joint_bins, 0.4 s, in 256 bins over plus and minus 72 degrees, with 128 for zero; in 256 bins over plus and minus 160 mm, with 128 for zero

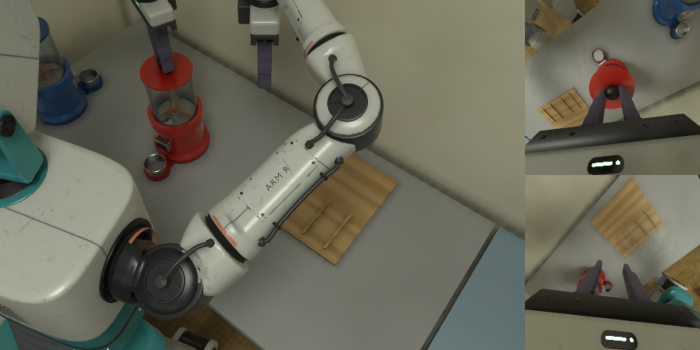R joints 115 31 -94 77 -70 103 116, 511 -179 338, 0 0 -100, -93 -37 0, 50. L joints 104 14 -86 71 -79 101 -160, 514 54 282, 0 0 -100, 63 78 0, 31. Torso joints 358. Base. Camera -126 -434 996, 52 21 -83, 37 -93 0

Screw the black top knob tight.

128 128 128 128 128 128 128 99 128 128 128 128 128 128 128 91 128 128 128 128
